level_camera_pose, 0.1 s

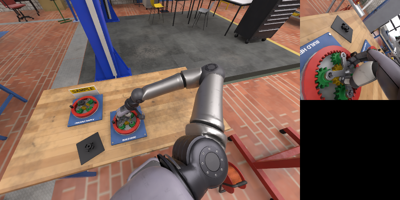R -143 535 251, 0 100 0, -98 0 -21, 25, tips 12 19 104, 20 57 105, 5 57 105, -9 36 47. Base. Head -35 54. Camera 592, 0 81 59, 100 0 0
R464634313500600500402500479025t500500500i500500500m500500500r500500500 B500500500 E500500

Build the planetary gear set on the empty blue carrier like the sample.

R464633313500600499402500479025t500499500i500501500m500501499
